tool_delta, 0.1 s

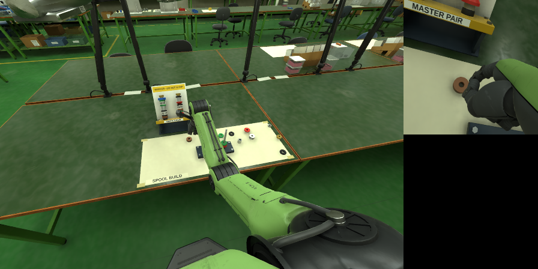R -51 584 497, -17 91 -38, 7 40 91, 0, tips 33 79 95, 29 111 121, 5 40 66, -10 37 61. Base. Head -18 48. Camera 663, 0 74 67, 100 0 0

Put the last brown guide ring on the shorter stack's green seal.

R503508521501498496500t499498499i500500500m500500498r500501498 B500500500 E501499
